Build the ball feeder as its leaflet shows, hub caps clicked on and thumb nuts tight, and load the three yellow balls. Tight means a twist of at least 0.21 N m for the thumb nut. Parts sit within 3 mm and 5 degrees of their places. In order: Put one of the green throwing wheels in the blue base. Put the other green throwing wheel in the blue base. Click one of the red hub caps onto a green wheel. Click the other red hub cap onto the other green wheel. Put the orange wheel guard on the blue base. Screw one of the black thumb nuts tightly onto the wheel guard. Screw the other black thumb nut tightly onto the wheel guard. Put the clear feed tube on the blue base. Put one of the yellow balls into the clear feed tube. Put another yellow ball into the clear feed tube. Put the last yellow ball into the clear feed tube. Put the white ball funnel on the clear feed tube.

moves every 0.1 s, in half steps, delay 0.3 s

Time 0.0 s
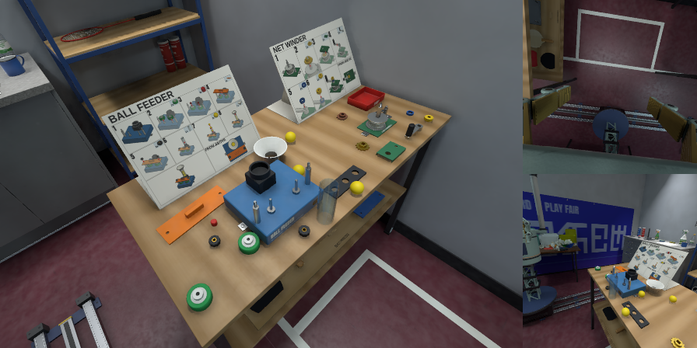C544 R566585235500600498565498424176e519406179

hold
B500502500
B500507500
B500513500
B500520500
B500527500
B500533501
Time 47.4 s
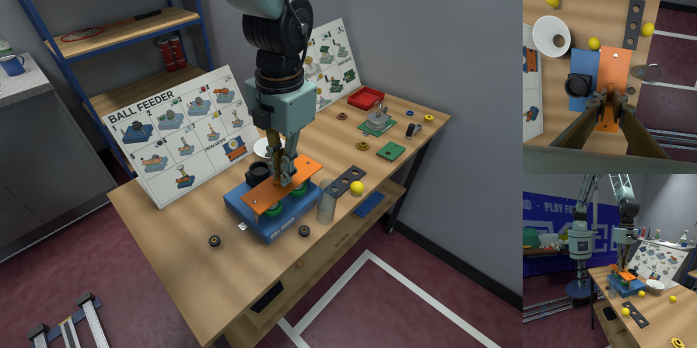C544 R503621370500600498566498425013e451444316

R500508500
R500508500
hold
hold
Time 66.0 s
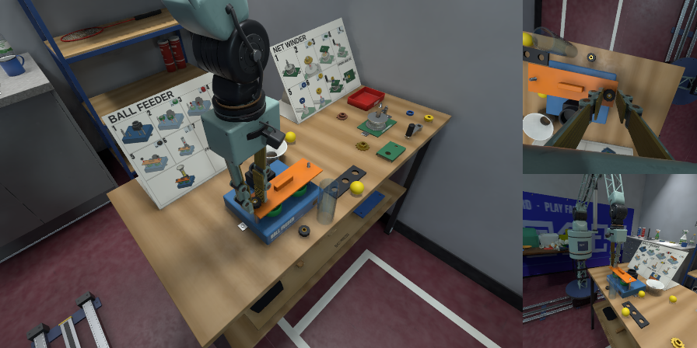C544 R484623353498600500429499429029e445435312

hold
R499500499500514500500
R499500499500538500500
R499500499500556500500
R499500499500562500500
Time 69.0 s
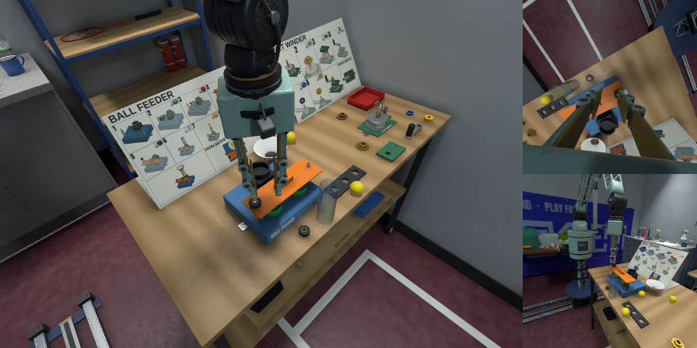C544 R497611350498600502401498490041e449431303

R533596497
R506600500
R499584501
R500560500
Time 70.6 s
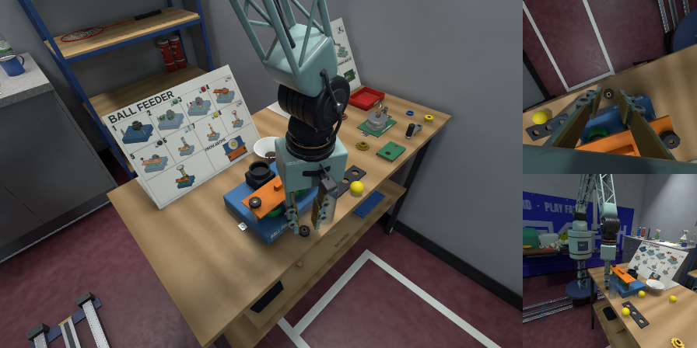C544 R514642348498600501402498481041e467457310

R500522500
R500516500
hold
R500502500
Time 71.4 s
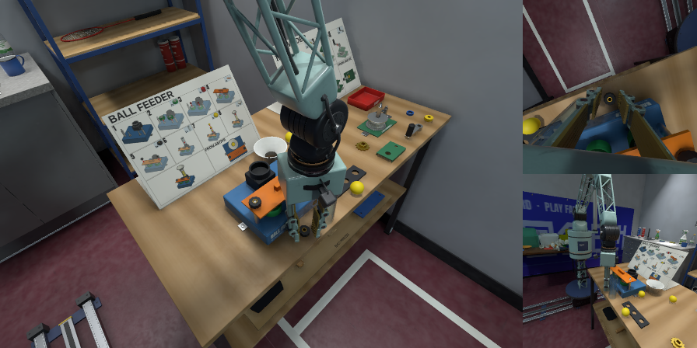C544 R514652348498600501402498481041e470464312

hold
hold
hold
hold
R500488500
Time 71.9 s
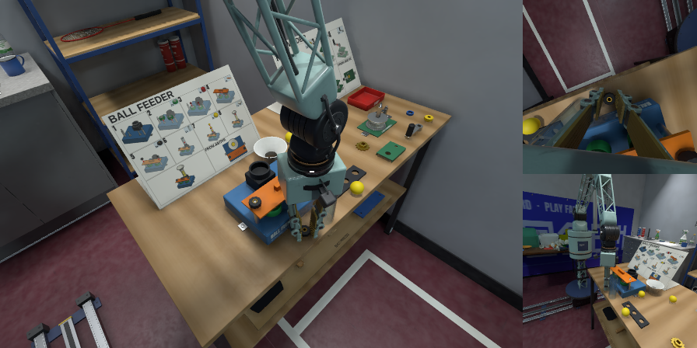C544 R514652348498600501402498481029e470464312

R500468503
R499438501
R497412497
R499394496
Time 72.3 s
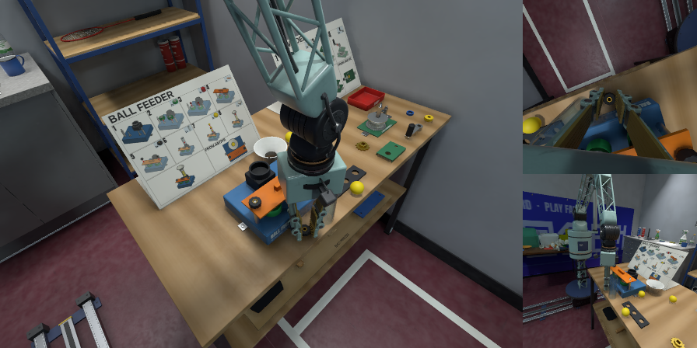C544 R514649348498600501402499481028e469461311

R500390497499498501500
R504406507497482503500
R506430524497452503500
R507458537497432503500
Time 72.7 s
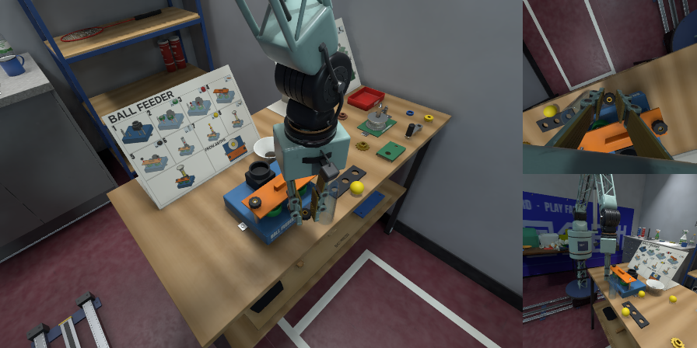C544 R514627347499600502402500480028e462445305

R507478540499428501500
R506488538500428500500
R506492538500426500500
R506488538501426499500
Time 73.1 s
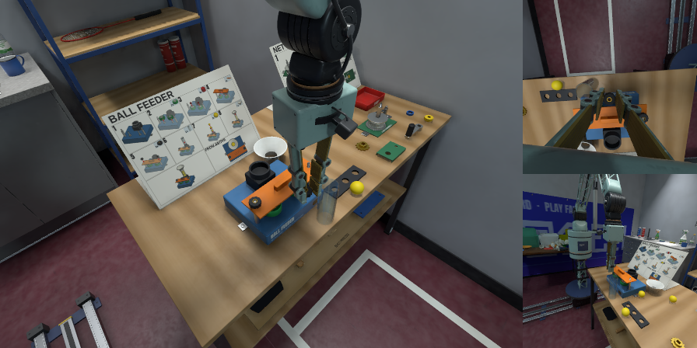C544 R516616354498600500420498440028e458441305

R507486537503426500500
R506486536501428501500
R506488536500428500500
R506488538501428499500
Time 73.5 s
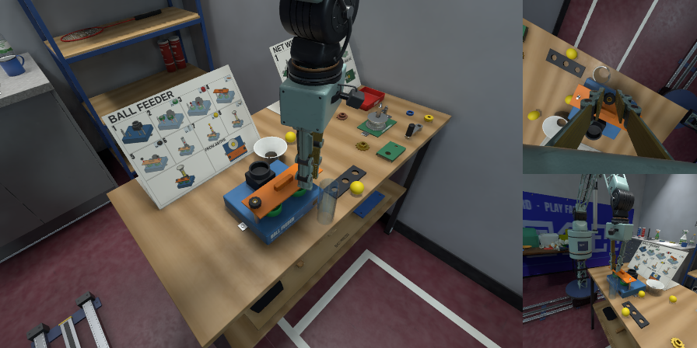C544 R517613363498600498465498406028e456443309

R506488538501426499500
R506490536501426501500
R506488536501428501500
R506490536503428500500
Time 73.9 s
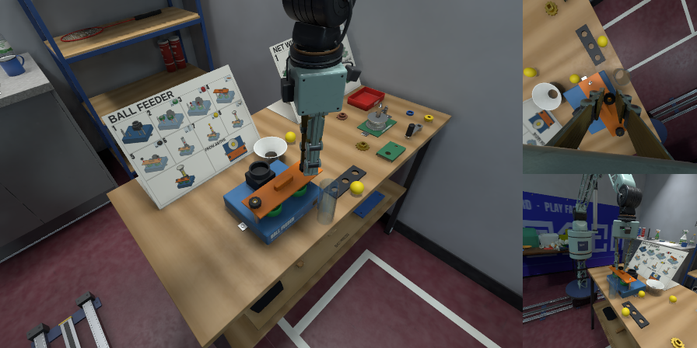C544 R519610371499600497521498402028e455445312

R506494538501428499500
R507502537501428499500
R506510536501430499500
R505518531501438499500
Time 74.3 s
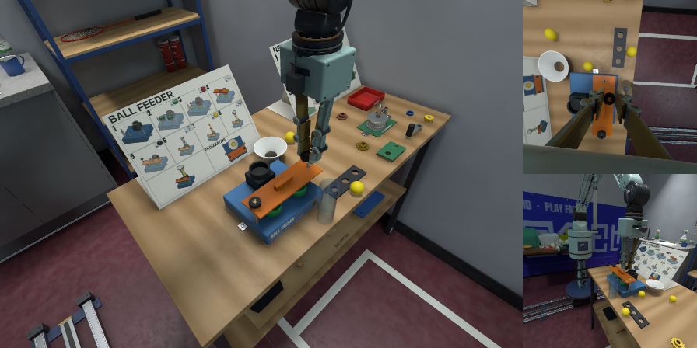C544 R520608380500600497570498428028e455448316

R503522524501452499500
R502526514503468500500
R504526507503484500500
R503522503501494499500
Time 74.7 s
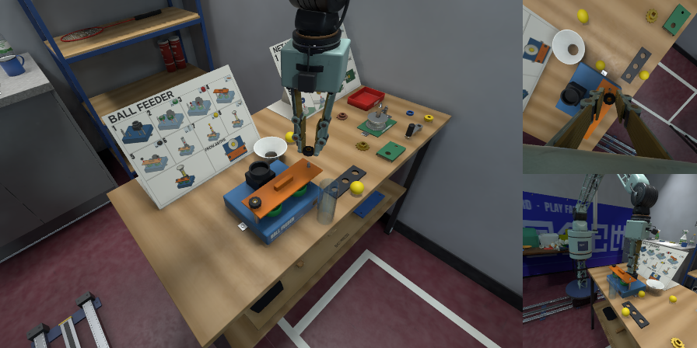C544 R521612387501600497595498468028e456454320

R500514500501498499500
R499508499
hold
hold
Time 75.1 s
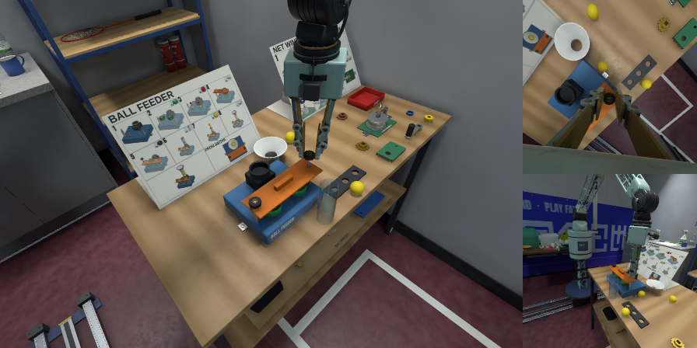C544 R521616388501600498597499476028e457457321

R500500500
hold
R500502500
R500506500
R500510500
R499514499
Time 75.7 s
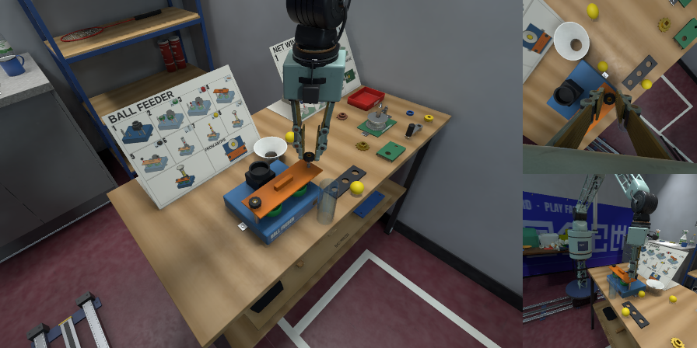C544 R521617388501600498597498476028e457457321

R499514499
R500516500
R500514500
R500510500
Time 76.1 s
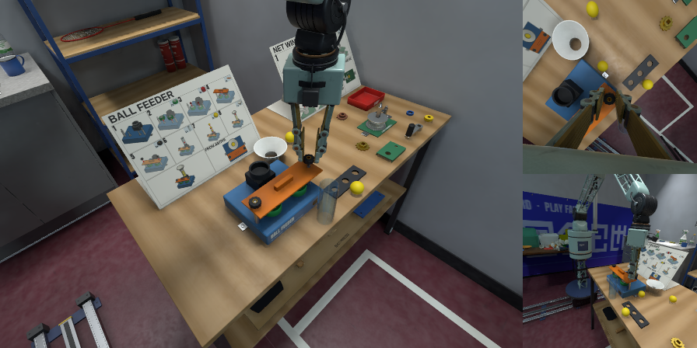C544 R521620388501600498597498476028e458459322

R501504499500518500500
R503504497500552500500
R504504496500576500500
R504504496500582500500
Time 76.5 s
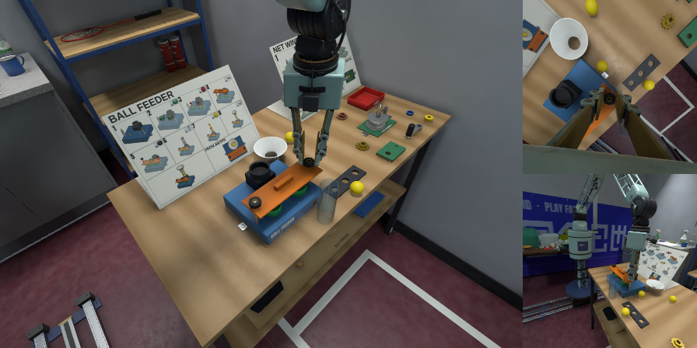C544 R521622388501600498596499471028e458460323

R504504496500582500500
R503504494500582500500
R502504496500582500500
R502504496500584500500
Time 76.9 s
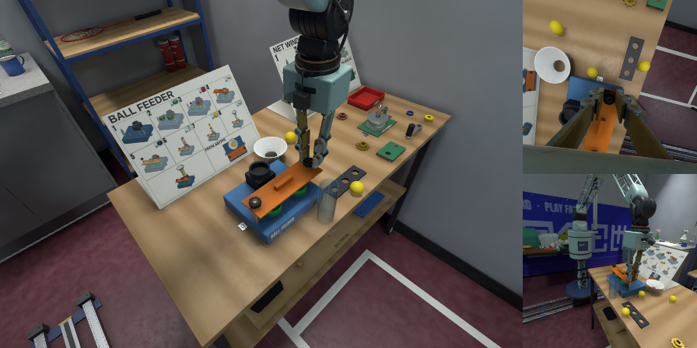C544 R523622387500600498563499422028e459460322

R500504494500584500500
R500504494500582500500
R499504496500582500500
R499504496500582500500
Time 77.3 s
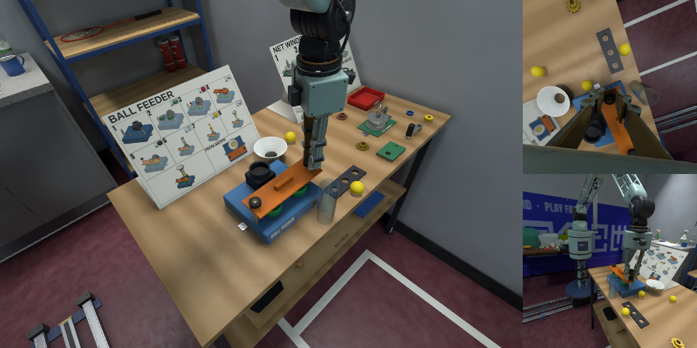C544 R523622385499600499504499400028e459460321

R497504497500582500500
R496504496500584500500
R496504498500564500500
R497504500499530501500
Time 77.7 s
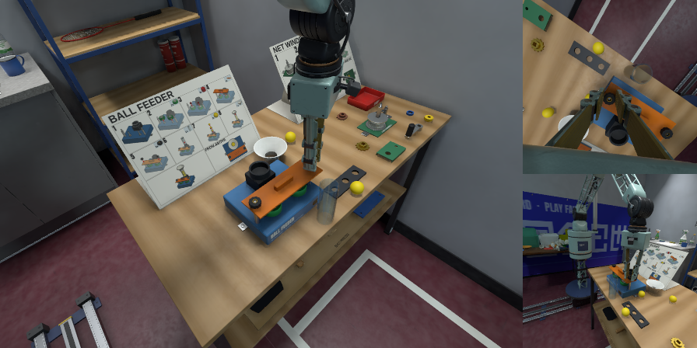C544 R522622383498600500445499416028e459459321

hold
R500504500500502500500
hold
hold
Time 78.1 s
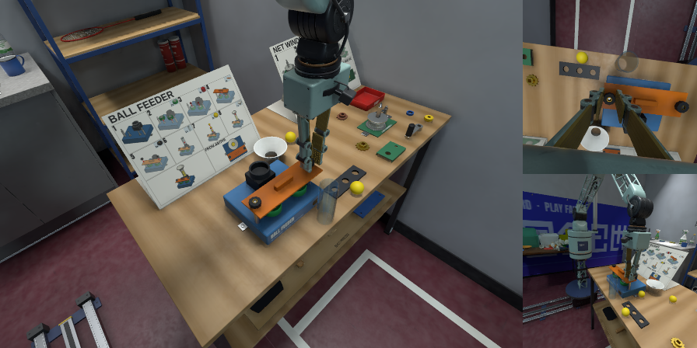C544 R522622382498600500424498436028e459459321

R499504501500500500514
R499504501500500500505
hold
hold
R500498506
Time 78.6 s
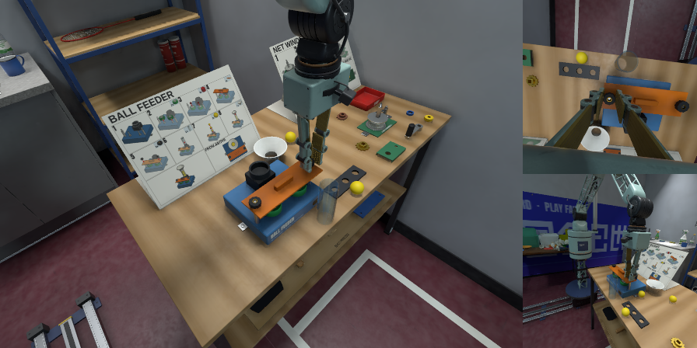C544 R522622382498600500423499436028e459459321

R498496515
R491498522
R483498529
R479498522
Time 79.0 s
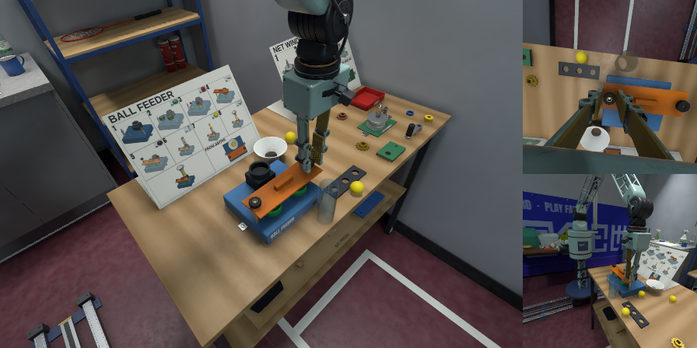C544 R522622383498600500423499436034e459459322

R479498506
R495498480
R523498454
R537500455
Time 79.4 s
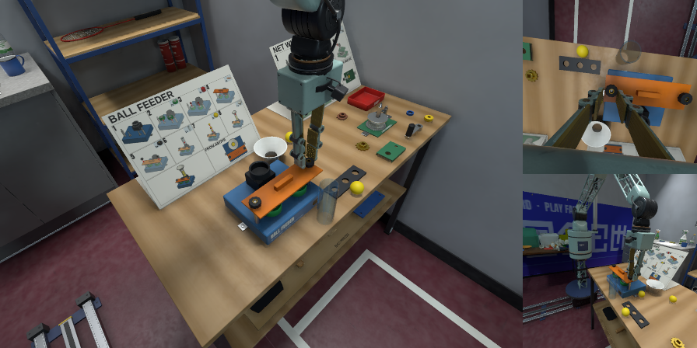C544 R518622387498600499423498436033e456459324

R530500480
R507502516
R479502545
R467502544
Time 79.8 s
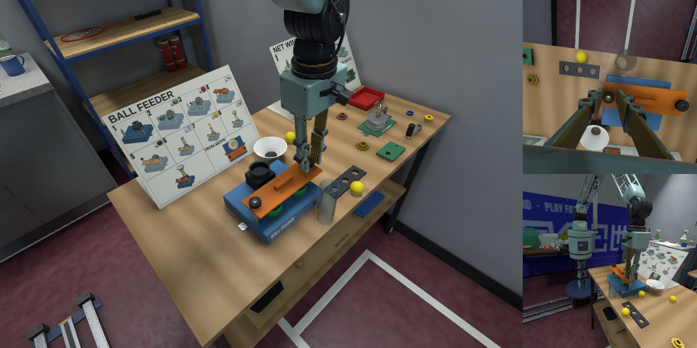C544 R522622381498600501423499436033e460458319

R473500517
R495498483
R524498456
R537502457
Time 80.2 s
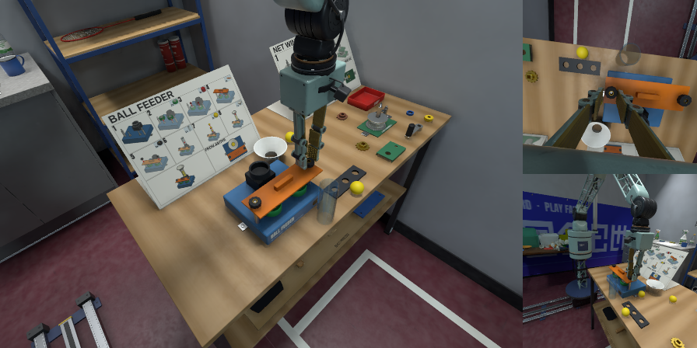C544 R518622387498600499423498436034e456459324

R532502481
R508504517
R477502546
R464502547
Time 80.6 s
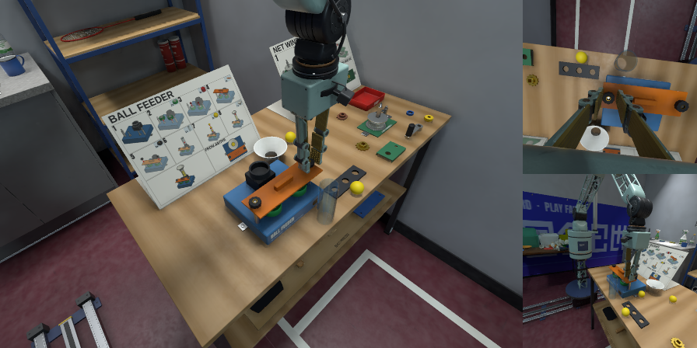C544 R523622380498600500423499436033e460459319

R470500520
R495500483
R524498456
R538500456
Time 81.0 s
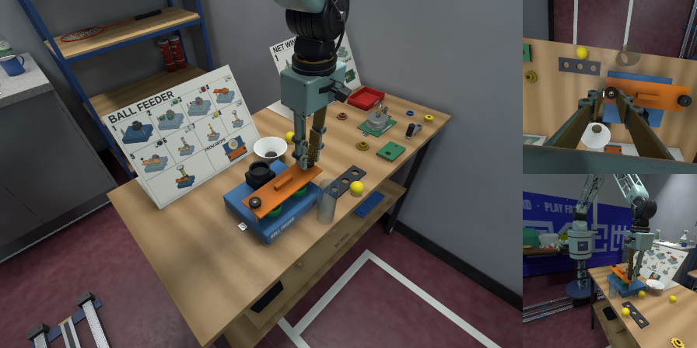C544 R518622387498600499423498436033e456460324

R532500481
R506500519
R474502549
R463502548
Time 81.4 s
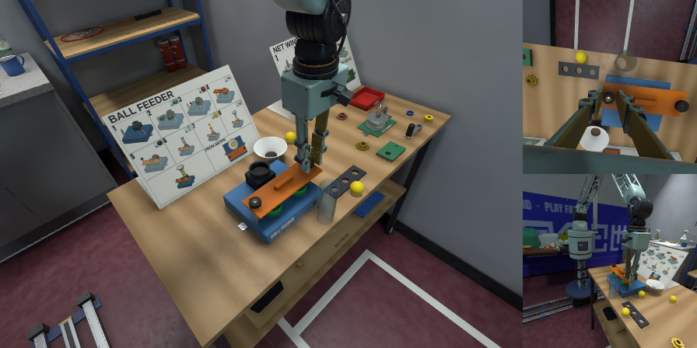C544 R523622380498600500423499436033e460459320

R470500520
R495498483
R524498453
R538500453
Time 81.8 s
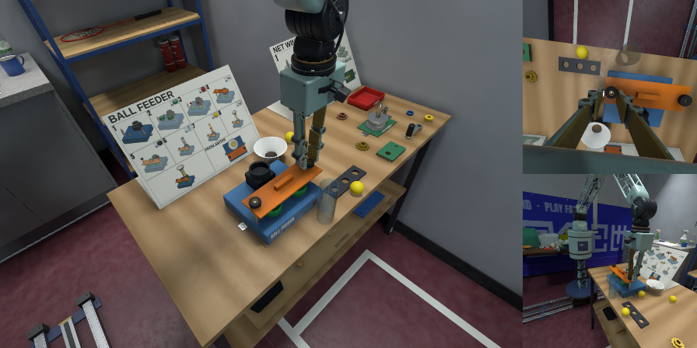C544 R518623388498600499423497436033e456460324

R532502478
R506504519
R474504546
R462504544
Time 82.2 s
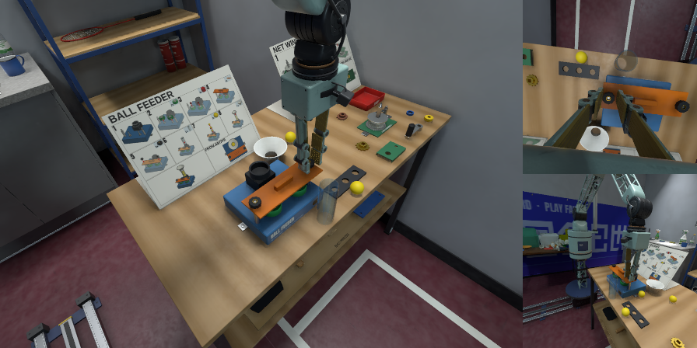C544 R523622380498600501423499436033e460459319

R468502519
R492500483
R523496457
R535496456
